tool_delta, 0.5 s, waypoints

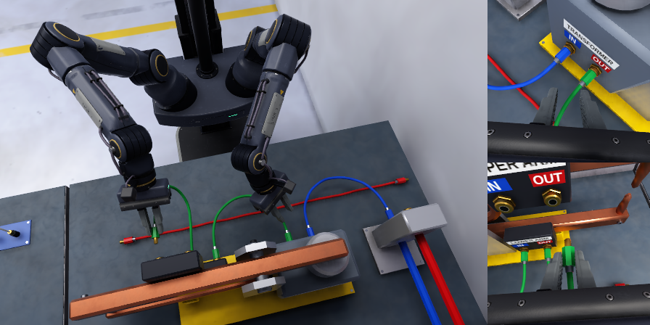R -225 776 183, 11 74 -66, -99 0 -17, 16. L 107 880 252, 45 82 -36, -62 0 -78, 30. Base. Camera 1005, -1 91 42, 100 1 0

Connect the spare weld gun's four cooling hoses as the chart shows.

R521435487503500496484 L567376544520496471500 B500500500
